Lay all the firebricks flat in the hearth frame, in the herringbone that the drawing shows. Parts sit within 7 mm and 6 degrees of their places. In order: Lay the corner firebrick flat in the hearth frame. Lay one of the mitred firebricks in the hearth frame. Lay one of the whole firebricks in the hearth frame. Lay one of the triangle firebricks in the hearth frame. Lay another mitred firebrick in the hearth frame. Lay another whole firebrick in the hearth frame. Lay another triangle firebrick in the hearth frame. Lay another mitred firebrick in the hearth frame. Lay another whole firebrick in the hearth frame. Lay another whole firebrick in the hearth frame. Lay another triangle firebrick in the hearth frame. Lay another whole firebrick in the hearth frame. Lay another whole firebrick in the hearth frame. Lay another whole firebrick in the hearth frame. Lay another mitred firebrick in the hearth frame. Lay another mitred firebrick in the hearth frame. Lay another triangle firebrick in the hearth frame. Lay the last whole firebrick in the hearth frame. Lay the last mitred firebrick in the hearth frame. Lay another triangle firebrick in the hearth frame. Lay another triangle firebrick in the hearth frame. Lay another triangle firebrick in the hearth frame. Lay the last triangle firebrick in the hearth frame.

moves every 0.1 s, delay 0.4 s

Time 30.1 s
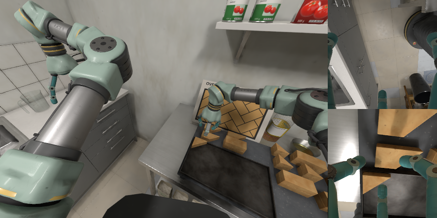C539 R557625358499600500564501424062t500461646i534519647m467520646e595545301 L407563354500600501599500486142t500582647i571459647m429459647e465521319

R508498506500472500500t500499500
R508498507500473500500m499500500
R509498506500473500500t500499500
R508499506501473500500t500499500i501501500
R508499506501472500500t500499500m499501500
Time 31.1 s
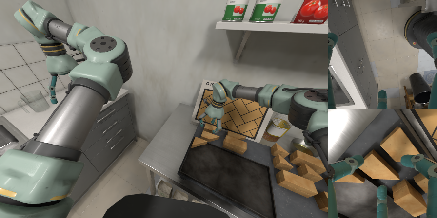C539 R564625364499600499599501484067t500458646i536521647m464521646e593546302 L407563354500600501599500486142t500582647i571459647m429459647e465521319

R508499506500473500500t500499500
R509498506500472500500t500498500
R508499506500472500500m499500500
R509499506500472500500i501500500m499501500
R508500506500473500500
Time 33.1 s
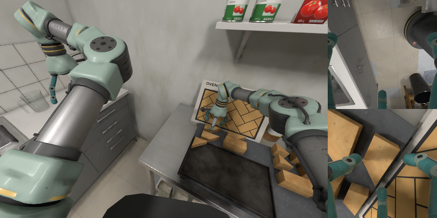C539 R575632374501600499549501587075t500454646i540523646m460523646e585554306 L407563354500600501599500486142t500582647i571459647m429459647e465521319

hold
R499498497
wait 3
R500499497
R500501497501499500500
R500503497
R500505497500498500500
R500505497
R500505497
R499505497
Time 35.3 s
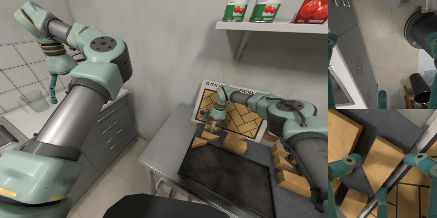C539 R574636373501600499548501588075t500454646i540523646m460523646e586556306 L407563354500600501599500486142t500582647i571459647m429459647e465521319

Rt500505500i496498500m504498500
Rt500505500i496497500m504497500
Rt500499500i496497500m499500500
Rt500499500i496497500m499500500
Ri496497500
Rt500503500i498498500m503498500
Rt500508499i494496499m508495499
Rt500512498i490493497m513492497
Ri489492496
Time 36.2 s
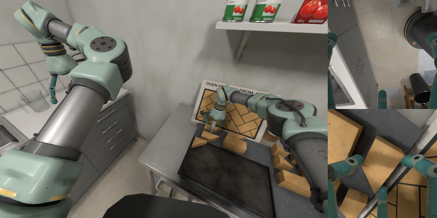C539 R574636373501600499548501588067t500458647i534520647m463522646e586556306 L407563354500600501599500486142t500582647i571459647m429459647e465521319

Rt500514497i489491496m510492497
Ri492491498m506492499
R500496498t500513497i492492497m508492497
R500492498
R501484497
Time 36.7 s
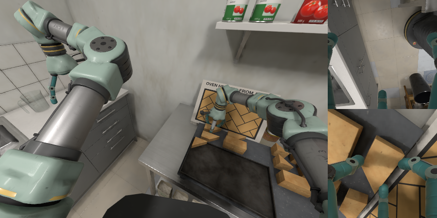C539 R574636373501600499548501588058t500459647i529519645m471520645e586556306 L407563354500600501599500486142t500582647i571459647m429459647e465521319

R501474497
R500466495501502500500
R497461493500506501500
R494466490500512501500
R490477486500518501500
R488488483500523500500
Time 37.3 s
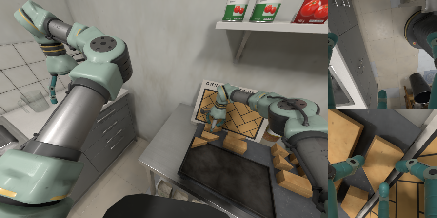C539 R575632373501600499548501588051t500460647i524518644m475519644e587553305 L407563354500600501599500486142t500582647i571459647m429459647e465521319

R487495482500526500500
R486497481500527500500
R485498480500527500500
R484498479500527500500
R484498479500527500500
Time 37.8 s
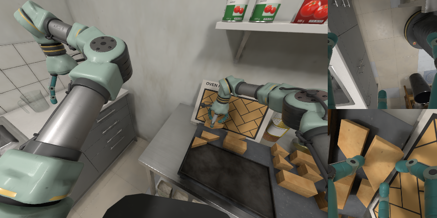C539 R572623370500600499560501580051t500460647i524518644m475519644e590546304 L407563354500600501599500486142t500582647i571459647m429459647e465521319

R484498479500528501500i496492499m503493499
R485497480500528501500
R486498481500528501500
R487497481500528500500
R487497481500528500500
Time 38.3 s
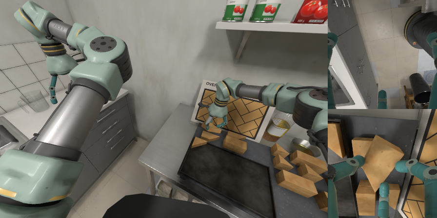C539 R567623363500600499584500555051t500460647i524518644m475519644e594544301 L407563354500600501599500486142t500582647i571459647m429459647e465521319

R487497481500528500500
R485497481500527500500
R484497481500527500500
R484497481500527500500
R485498480500528501500
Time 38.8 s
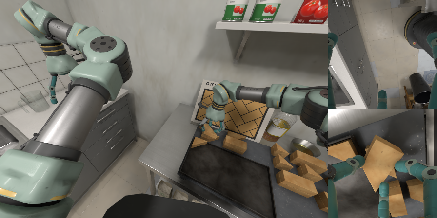C539 R562623357499600500598501522051t500460647i524518645m475519645e597543299 L407563354500600501599500486142t500582647i571459647m429459647e465521319

R485498480500528501500
R485498480500528501500
R485498480499528500500
R486499480499528500500i497491497m503492498
R486499481500528500500
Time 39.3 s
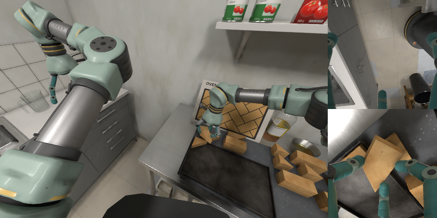C539 R556623350499600500599501487051t500460647i524518645m475519645e599542298 L407563354500600501599500486142t500582647i571459647m429459647e465521319

R486499482500527500500
R486498482500527500500
R487498482500527500500
R486498481500528500500
R486498480500528500500
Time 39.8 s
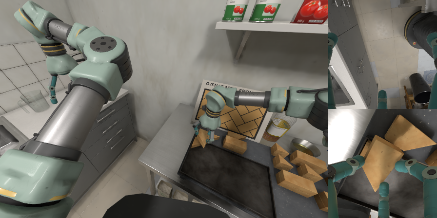C539 R550623343499600500588501452051t500460647i524518645m475518645e600542298 L407563354500600501599500486142t500582647i571459647m429459647e465521319

R485498480500528500500e497502502
R486499480500528501500e497503502
R487500480500526501500
R488500482500525500500
R490502484500521500500
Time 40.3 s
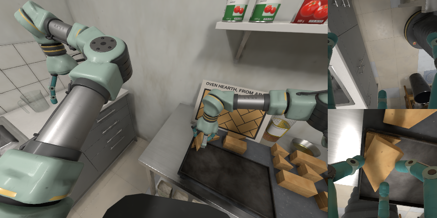C539 R545623337499600500566501425051t500460647i524518645m475518645e600543298 L407563354500600501599500486142t500582647i571459647m429459647e465521319

R492508488500517500500m502491498
R494512492500511500500
R496514495i496493498m504494498
R498511497
R499506498
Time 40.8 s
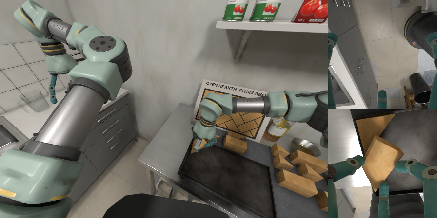C539 R540623330499600501535501407051t500460647i524518645m475518645e600544298 L407562354500600501599500486142t500582647i571459647m429459647e465521319

hold
hold
hold
hold
hold
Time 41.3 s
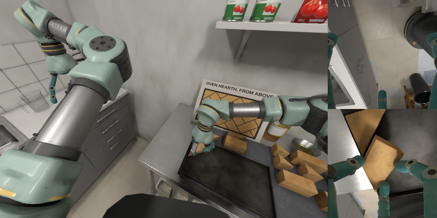C539 R538628329499600501529501404051t500460646i524518645m476519645e599547299 L407562354500600501599500486142t500582647i571459647m429459647e465521319

R500498500
hold
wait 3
R500499499
R499500498500501500500
R498502498
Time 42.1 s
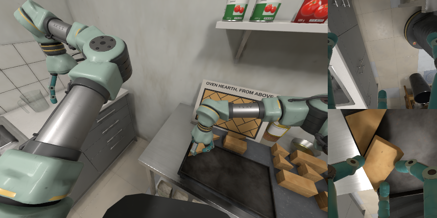C539 R538628329499600501529501404051t500460646i524518645m476519645e599547299 L407562354500600501599500486142t500582647i571459647m429459647e465521319

R498503498
R498503499
R498503500
R499503500
R499504500
R499504500
R499504501
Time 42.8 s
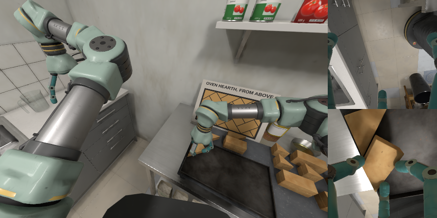C539 R538629329499600500528501404051t500460646i524518645m476519645e599549300 L407562354500600501599500486142t500582647i571459647m429459647e465521319

R499503501
R500502500
R500501499
hold
hold
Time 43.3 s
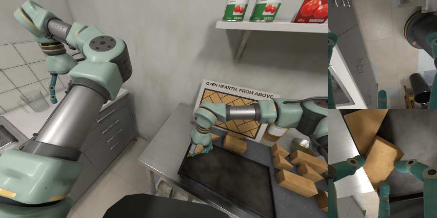C539 R537631330499600500528501404051t500461646i524519645m476519645e598550300 L407562354500600501599500486142t500582647i571459647m429459647e465521319

hold
R500499499t500509498i497495498m502495498
Rt500503500i499498500m501498500
Rt500499500i501500500m499500500
Rt500498500i502501500m498501500
Rt500497500i504502500m497502500
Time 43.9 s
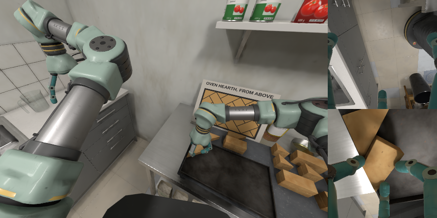C539 R537632330499600500528501404051t500461646i523519645m476519645e598550300 L407562354500600501599500486142t500582647i571459647m429459647e465521319

Rt500491500i513506501m488505501
Ri515505501m486505501
Rt500496500i513503501m488503501
Rm493501501
hold
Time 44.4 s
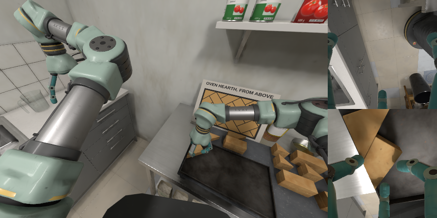C539 R537632330499600500528501404056t500458647i526520645m473520645e598550300 L407562354500600501599500486142t500582647i571459647m429459647e465521319

Rm498500500
Ri501500500m499500500
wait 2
R500495498
R499490498
R500480498
R502473499
R513470501499498501500
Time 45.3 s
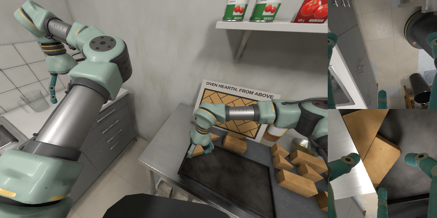C539 R537632330499600500528501404079t500452647i541524646m459524647e598550300 L407562354500600501599500486142t500582647i571459647m429459647e465521319

R526471504499497501500
R541478508498494501500
R553486511498493501500
R560493512498491501500
R564496514498491501500t500501500i499499500m501499500
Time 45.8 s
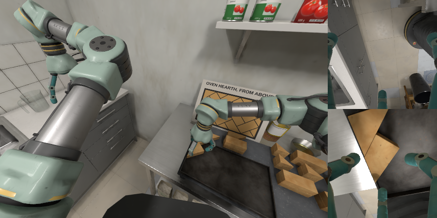C539 R539625330499600500528501404079t500452647i541524646m459524647e600545298 L406562354500600501599500486142t500582647i571459647m429459647e465521319

R565498515499491501500
R566499515499491501500
R566499515499491501500
R566498515499491501500
R562498514499491501500
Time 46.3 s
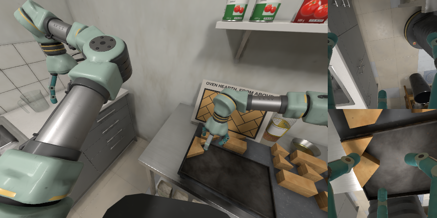C539 R556620334497600498536499407079t500452647i541524646m459524647e609543292 L407562354500600501599500486142t500582647i571459647m429459647e465521319

R556498513499492500500
R544504509499494500500
R532510506499496500500
R518514502
R508513501
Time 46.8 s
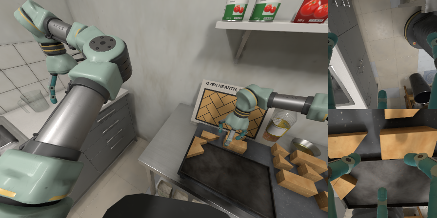C539 R583620341496600496548498412077t500453647i540523647m460523647e618543284 L407562354500600501599500486142t500582647i571459647m429459647e464521319

R502509499
R500504499
hold
hold
hold
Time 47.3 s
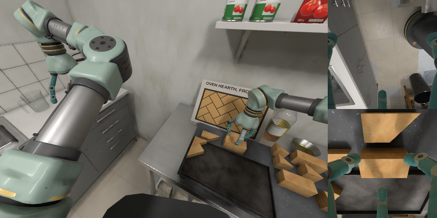C539 R593624343495600494552497415077t500453647i540523647m460523647e618545283 L406562354500600501599500486142t500582647i571459647m429459647e464521319

R499499498t500501500
R499501497500499500500
R498503496
R499505495
R499506495
R499506496
R499506497
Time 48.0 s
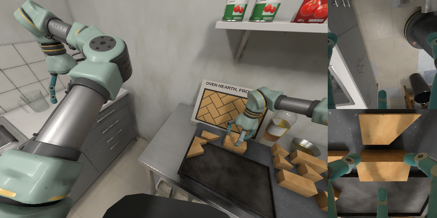C539 R593626343496600494552497415077t500454647i540523647m460523647e619546283 L407562354500600501599500486142t500582647i571459647m429459647e464521319

R499506499
R499505499
R500505500
R499504499
hold
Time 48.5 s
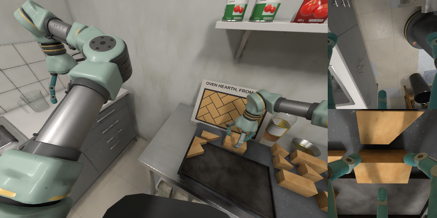C539 R593628342496600494553497415077t500454647i540523647m460523647e619547283 L407562354500600501599500486142t500582647i571459647m429459647e464521319

R499501499
hold
hold
hold
hold
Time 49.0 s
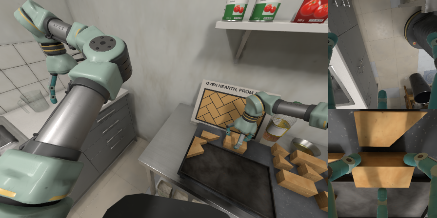C539 R593630342496600494553497415077t500454647i540523647m460523647e619549283 L407562354500600501599500486142t500582647i571459647m429459647e464521319

hold
hold
R498498498
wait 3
Rt500504500i496498500m504498500
Rt500505500
Rt500505500i496498500m504498500
Rt500505500i496498500m504497500
Rt500500499i496498500m504497500
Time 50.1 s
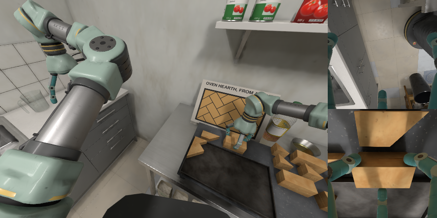C539 R593631342496600494553497415077t500454647i540523647m460523647e619549283 L407562354500600501599500486142t500582647i571459647m429459647e464521319

Rt500499500i496498500m501500500
Ri495498500
Ri495498500
Ri495498500
Ri495498500
Ri494498500
Rt500503499i496498498m504498499
Rt500507498i491496497m509495498
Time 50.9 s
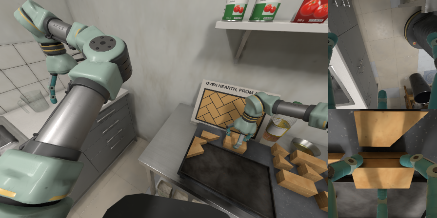C539 R593631342496600494553497415067t500457647i534519647m463521647e619549283 L407562354500600501599500486142t500582647i571459647m429459647e464521319

Rt500511498i487494496m514492497
hold
hold
Ri490497497m514492497
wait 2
R499495499i491499498
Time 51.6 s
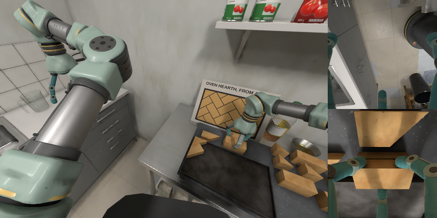C539 R593631342496600494553497415058t500463646i530514646m464521647e619549283 L407562354500600501599500486142t500582647i571459647m429459647e464521319

R499491499
R499484499
R497478499501502500500
R491479497501506500500i491500498
R484482494500510500500
R476488491500515500500
R471491489500518500500
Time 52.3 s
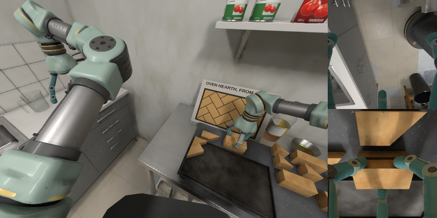C539 R593629342496600494553497415057t500464646i528512645m464521647e619548283 L407562354500600501599500486142t500582647i571459647m429459647e464521319

R467494488500521500500
R465495487500523500500m514491496
R464497487499525500500
R463497487500525500500i491501498
R462498487500525501500e492502509
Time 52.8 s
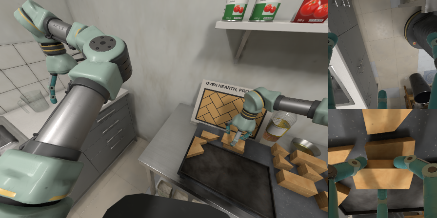C539 R586624340495600495539498408057t500464646i528512645m464521647e619545282 L406562354500600501599500486142t500582647i571459647m429459647e464521319

R462499487500525501500
R463498488500524501500
R465498488500522500500i491499498m514492497
R469499490500520500500
R473500491500517500500
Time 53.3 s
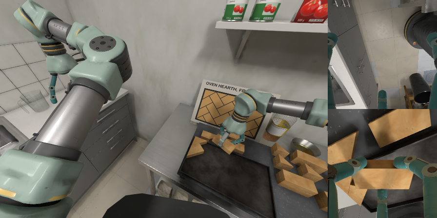C539 R573623336494600497509498400057t500464646i528512645m463521647e618546284 L407562354500600501599500486142t500582647i571459647m429459647e464521319

R480506493500513501500
R486511494500509501500
R492513496
R496511497
R498506498
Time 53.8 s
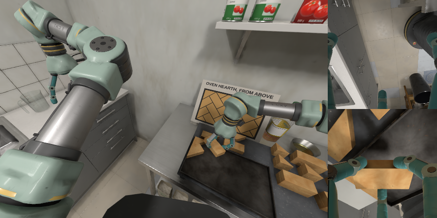C539 R560624333493600499481498402056t500464646i528512645m463521647e615547287 L406563354500600501599500486142t500582647i571459647m429459647e465521319

hold
hold
hold
hold
R499499499500500499500
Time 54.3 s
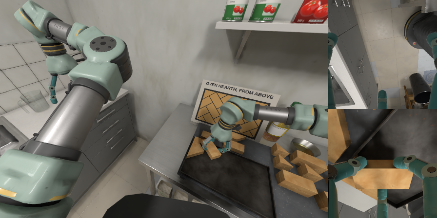C539 R558629332492600499476497403056t500464646i528512645m463521647e614551288 L407563354500600501599500486142t500582647i571459647m429459647e464521319

R498501499500501499500
R498503499
R498504499
R498504499
R499504499
R499503499
R499503499
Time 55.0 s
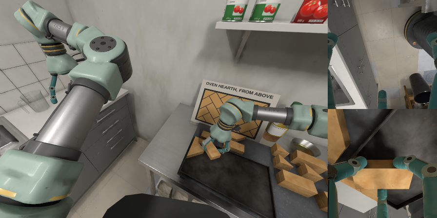C539 R558629332493600499476498403056t500464646i528512645m463521647e614551288 L407563354500600501599500486142t500582647i571459647m429459647e465521319

R498502500
R498503500
R498503500
hold
R499501499
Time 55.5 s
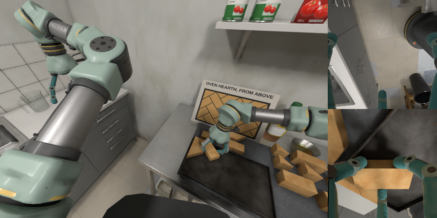C539 R558631332493600499475498403056t500464646i528512645m463521647e613552289 L407563354500600501599500486142t500582647i571459647m429459647e465521319

hold
Ri491500498
hold
hold
R499500499t500502500i496500499m507496499
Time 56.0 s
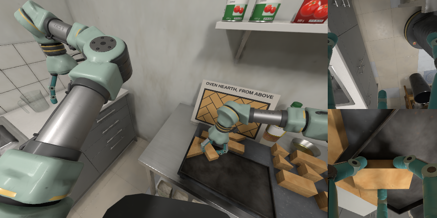C539 R557633333493600499475498403056t500464646i528512645m463521647e613553289 L407563354500600501599500486142t500582647i571459647m429459647e465521319

Rt500499500i500499500m500500501
Rt500499500i501501500m499501500
Rt500497500i502502500m497501500
Rt500497500i503503500m496502500
Rt500492500i510508500m492505500
Rt500491500i512510501m489507500
Ri509509501m489507500
Rm491505500
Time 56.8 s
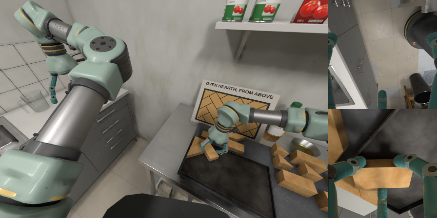C539 R557633333493600499475497403060t500461646i530512646m463521647e613554289 L407563354500600501599500486142t500582647i571459647m429459647e464521319

Ri502503500
Rm499501500
Rm503498500
Rm504498500
Rm504498500
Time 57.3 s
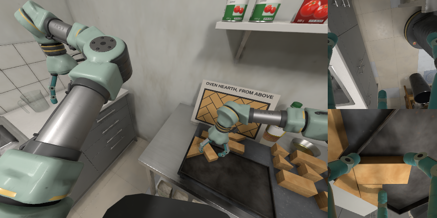C539 R557633333493600499475498403085t500452646i541523647m451528647e613554289 L407563354500600501599500486142t500582647i571459647m429459647e465521319

Rm504498500
hold
Rm503498500
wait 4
R501497498
R501494498
R500489498m500500501
R499485498499500500500m501500500
R498483499m502499500
R498483499
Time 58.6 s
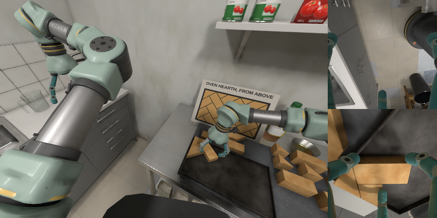C539 R557633333493600499475498403083t500452646i542524646m455526647e613553289 L407563354500600501599500486142t500582647i571459647m429459647e465521319

R499485500
R499488499
R500492499
hold
hold
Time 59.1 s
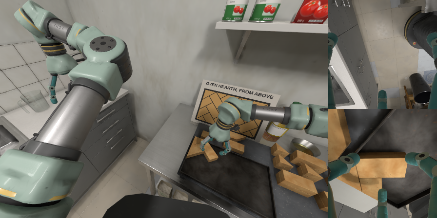C539 R557628333493600498475497403082t500452646i542524646m457525647e613550289 L407563354500600501599500486142t500582647i571459647m429459647e465521319

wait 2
R500494499
R501490498t500501500i499500500m501499500
R507483498500502500500t500500501
R515480497500505499500t500502500i497499500m503498500
R528483498500510499500t500503500i496498500m504498500
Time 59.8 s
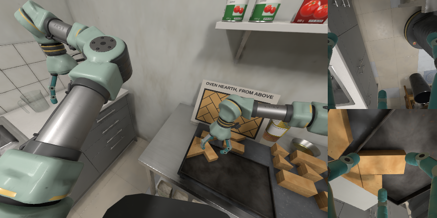C539 R557626333493600498475497403082t500452646i542524646m457525647e613549289 L407563354500600501599500486142t500582647i571459647m429459647e465521319

R541489498500515498500t500503500i497498500m503499500
R554496498499519498500t500502500i497498500m503499500
R563500498499522498500t500506500i493496499m507496499
R567501496499523498500t500505500i496498500m504497500
R569500495500524498500i496498500m504497500
